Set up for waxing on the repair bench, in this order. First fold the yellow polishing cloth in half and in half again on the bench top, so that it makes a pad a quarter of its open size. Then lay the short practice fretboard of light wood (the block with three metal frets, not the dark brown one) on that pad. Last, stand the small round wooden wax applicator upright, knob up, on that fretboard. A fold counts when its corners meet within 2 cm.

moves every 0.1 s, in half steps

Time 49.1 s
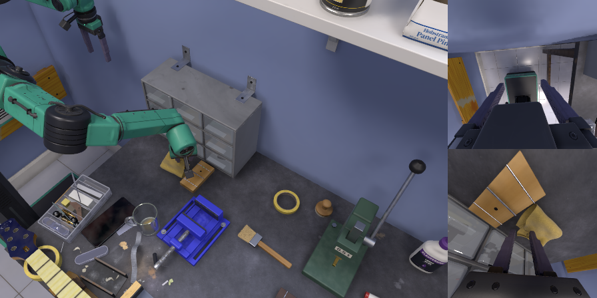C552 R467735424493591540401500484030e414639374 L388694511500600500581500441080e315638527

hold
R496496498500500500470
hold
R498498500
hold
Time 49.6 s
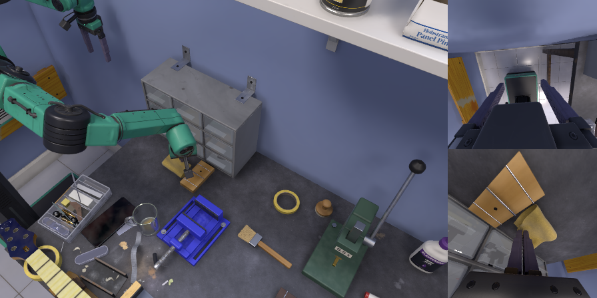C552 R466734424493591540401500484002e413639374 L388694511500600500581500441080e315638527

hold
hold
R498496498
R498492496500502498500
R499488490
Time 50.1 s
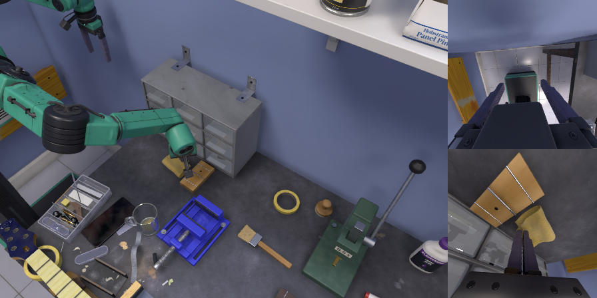C552 R467734424494591540401501485002e413638374 L388694511500600500581500441080e315638527

R502490482
R504492480
R504496480
R502496484
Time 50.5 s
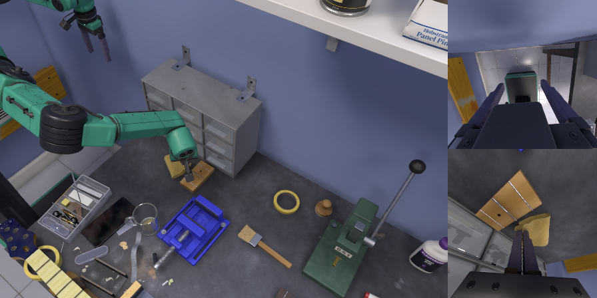C552 R468733420494591540401501485002e412637373 L388694511500600500581500441080e315638527

R501498488
R499498492
hold
hold
hold
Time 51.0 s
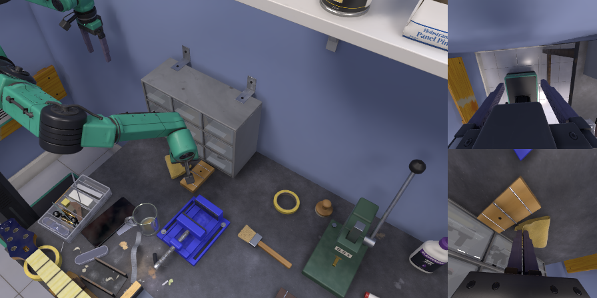C552 R468733418494591540401501485002e412637373 L388694511500600500581500441080e315638527

R496498496
R493498491
R489498485
R486496481500500502500
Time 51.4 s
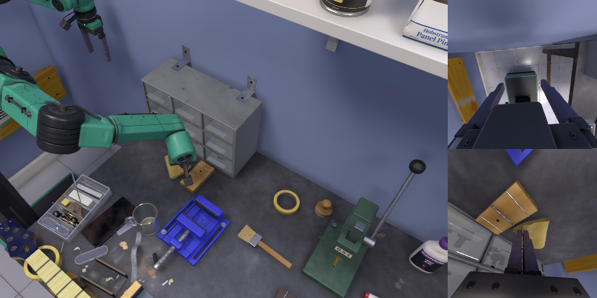C552 R467733417494591540401501485002e411636372 L388694511500600500581500441080e315638527

R486496481
R488498483
R491498489
R493498493
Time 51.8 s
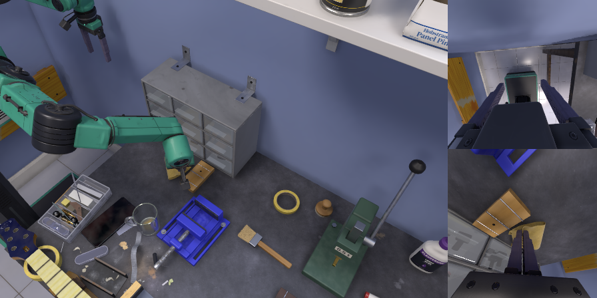C552 R465733413494591540401500485002e410635371 L388694511500600500581500441080e315638527

hold
R496498498
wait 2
R502498504
R507498509
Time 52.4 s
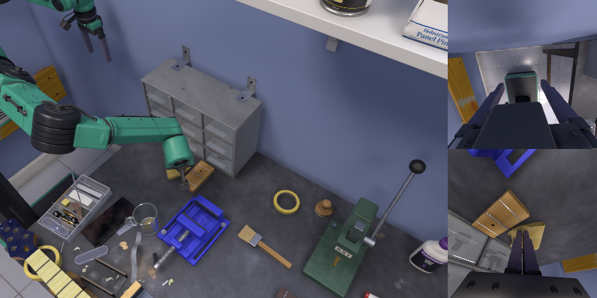C552 R465733413493591540401500485002e410635371 L388694511500600500581500441080e315638527

R509498515
R512500517
R511502515
R509504511
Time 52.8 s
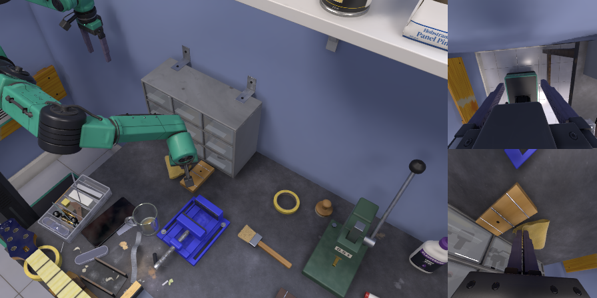C552 R468733416493591540401499485002e412637373 L388694511500600500581500441080e315638527

R505506508
R500506504
R498502502
hold
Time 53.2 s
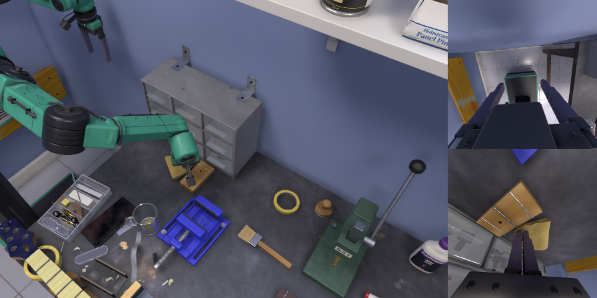C552 R469734417493591540401500485002e413639374 L388694511500600500581500441080e315638527

hold
R498500500
hold
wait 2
R496500498500498498500
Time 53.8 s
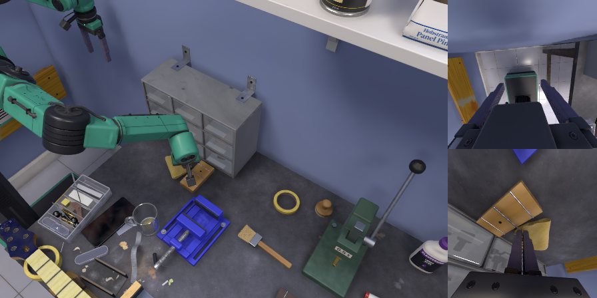C552 R469735418493591540401500485002e413639374 L388694511500600500581500441080e315638527

R492500501500492498500
R488500501500484500500
R484500501500478500500
R480500502500476500500
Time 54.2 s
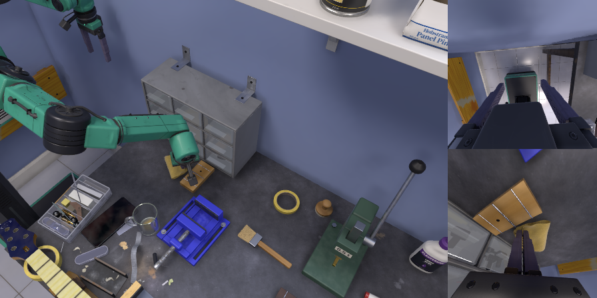C552 R467735418490591539403500475002e413639374 L388694511500600500581500441080e315638527

R476500502500474500500
R476500502500474500500
R478500502500472500500
R478502502500472500500
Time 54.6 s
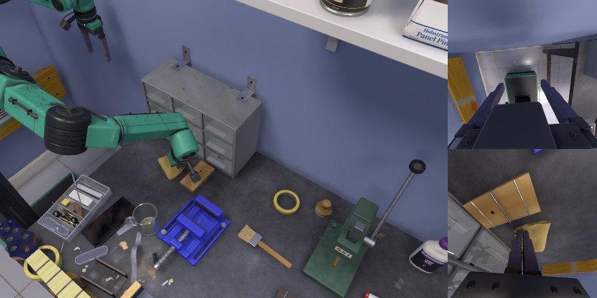C552 R463735418484591537409500459002e414640374 L388694511500600500581500441080e315638527

R478502500500472500500
R478502500500474500500
R480502500500478500500
R484502501500482500500
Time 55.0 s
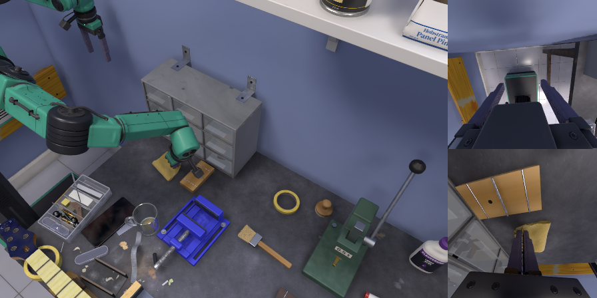C552 R459735418477591533419501441002e414640375 L388694511500600500581500441080e315638527

R488502501500488500500
R492500501500492500500
R494500499
hold
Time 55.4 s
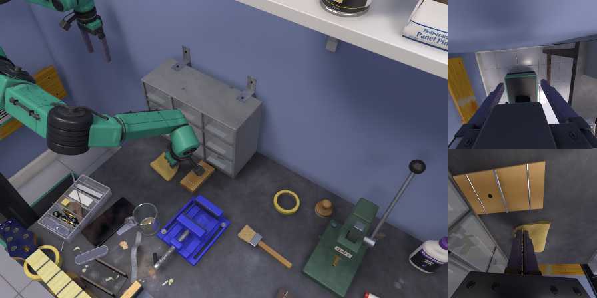C552 R457735419474591532424501436002e414640375 L388694511500600500581500441080e315638527

hold
R498494500
R498488500500500500511
hold
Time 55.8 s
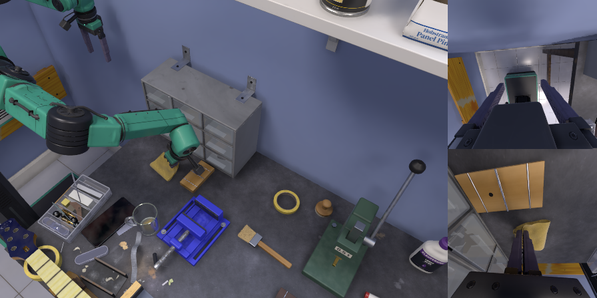C552 R457734419474591532424501435002e414640375 L388694511500600500581500441080e315638527

hold
hold
hold
R502492504
R507484507498502500513
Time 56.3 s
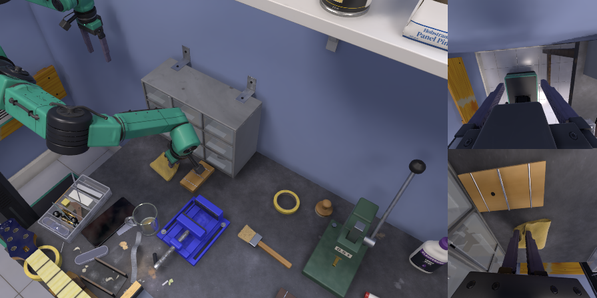C552 R458733419474591532424501435013e414640375 L388694511500600500581500441080e315638527

R503468506496512500500
R492458501494524501510
R484464496488542499500
R477478490484558499509
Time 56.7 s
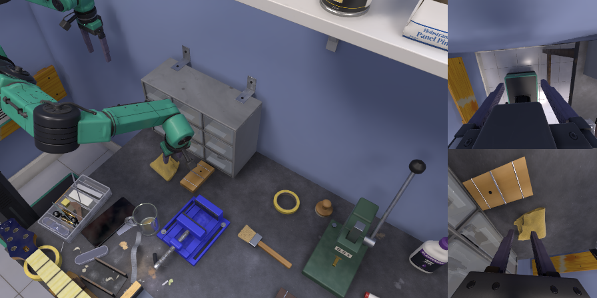C552 R457726419482594530411497455044e410635371 L388694511500600500581500441080e315638527

R475488490482564500500
R477492490482566500510
R477492490482566500500
R475492488482566502510
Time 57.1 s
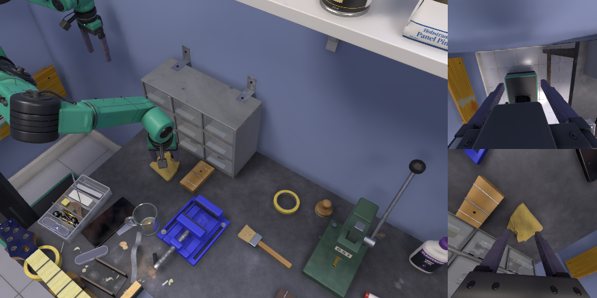C552 R452725417495597523400495502064e404625369 L388694511500600500581500441080e315638527

R473492488482566502500
R473492488482566500506
R477492490482558500500
R479492490486550499503
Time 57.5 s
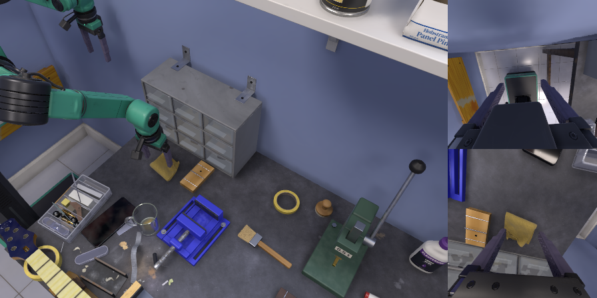C552 R447723415503599510411498546074e401616372 L388694511500600500581500441080e315638527

R485494491490536501500
R489496495494524501500
R494498497496512500500
hold
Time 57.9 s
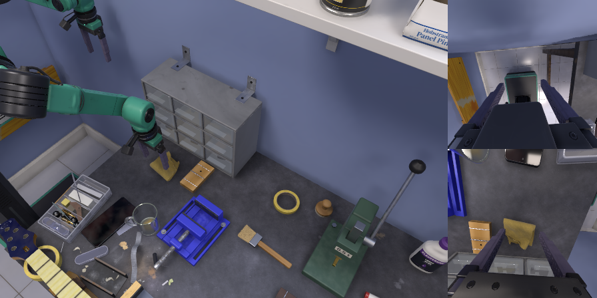C552 R446723414504600505419500559074e401613374 L388694511500600500581500441080e315638527

hold
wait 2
R516500497500502500500
R537500490
R559502486
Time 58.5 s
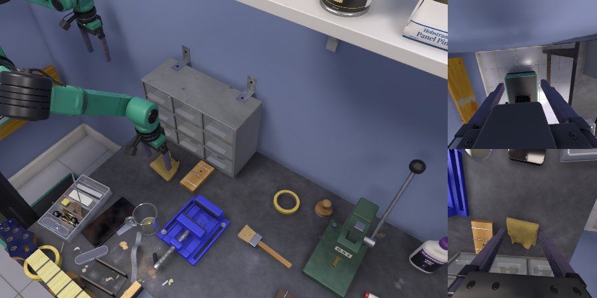C552 R449723413503600505420500560074e403615374 L388694511500600500581500441080e315638527

R573504483502502498500
R583506480
R585506480
R583516484500502498500
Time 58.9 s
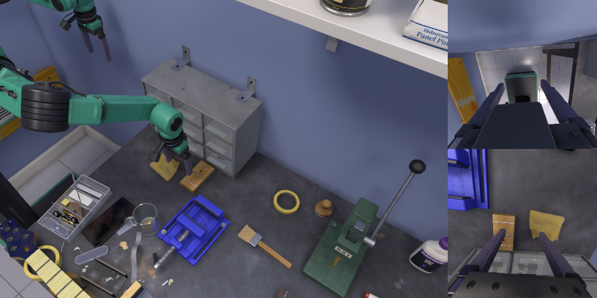C552 R466725409504600506420499560074e409624374 L388694511500600500581500441080e315638527

R575528489
R550538493
R524540498
R508530499
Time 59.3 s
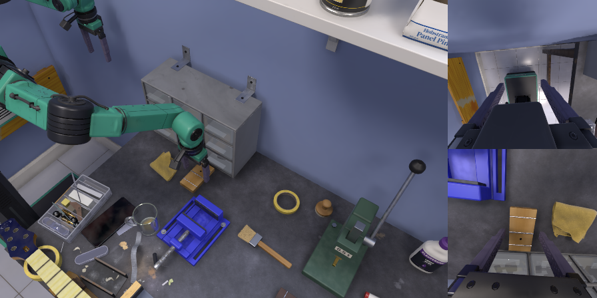C552 R478733408503600506421499561074e416636377 L388694511500600500581500441080e315638527

R500518500
hold
hold
R498498498
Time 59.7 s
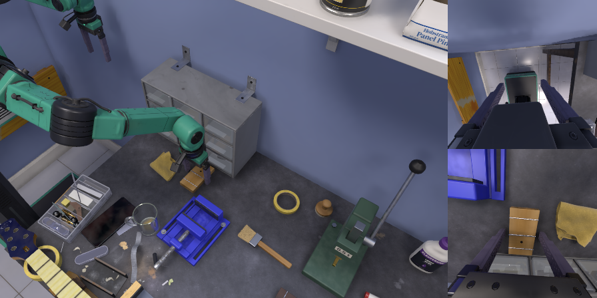C552 R478735408504600506421500561074e416638378 L388694511500600500581500441080e315638527

hold
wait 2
R498498500500500500460
R498498500500500500460
R498498500500500500460
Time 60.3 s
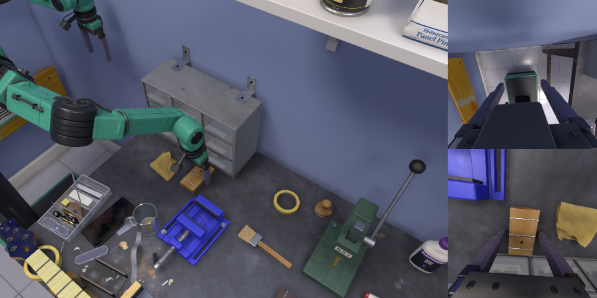C552 R478736408504600506421500561072e416638378 L388694511500600500581500441080e315638527

R498496500500500500460
R498496500500500500490
R498496500500500500490
R493492495500500498490
R485484489
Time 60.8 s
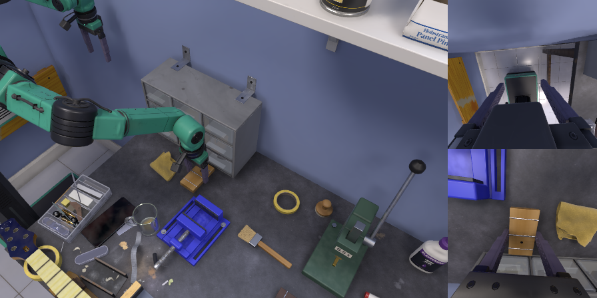C552 R478735407504600506421500561055e416637378 L388694511500600500581500441080e315638527

R466474483
R444468477500502500500
R422468477
R406476483500504502500
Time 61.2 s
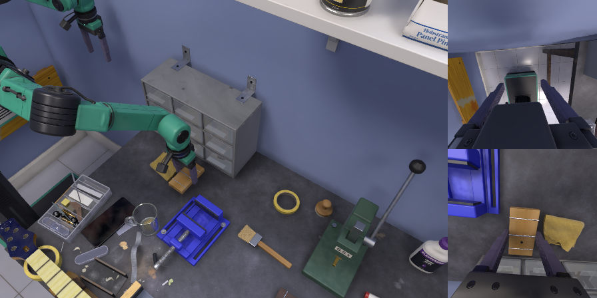C552 R468730403506600505421501562055e410625375 L388694511500600500581500441080e315638527

R403486493
R410500506500504502500
R422510521500504502500
R433514532
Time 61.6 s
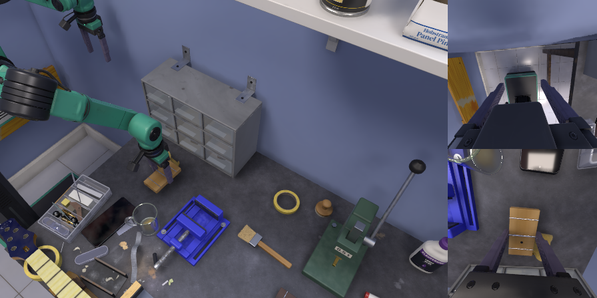C552 R449729404505600505423501564055e403614375 L388694511500600500581500441080e315638527

R457512536
R494506539
R520504538
R530504537
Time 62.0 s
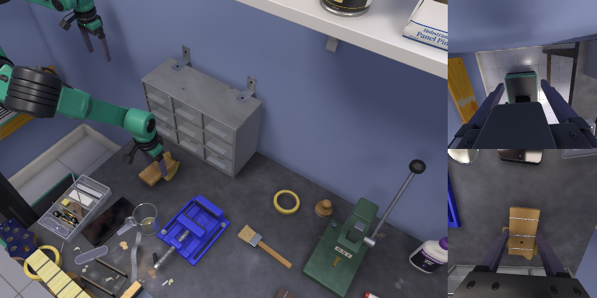C552 R447731412504600505423500564055e406616377 L388694511500600500581500441080e315638527

R527504532
R518506522
R509508513
R503506508
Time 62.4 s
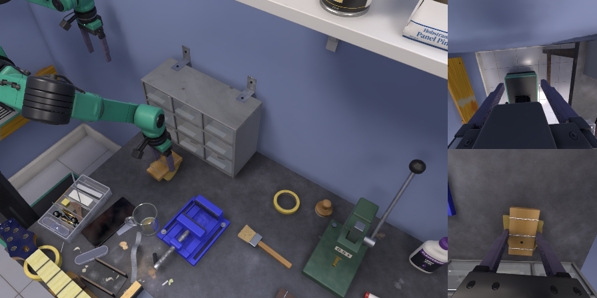C552 R451733418504600505423500564055e410621377 L388694511500600500581500441080e315638527

R500504502
hold
hold
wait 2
R498498500500502500510
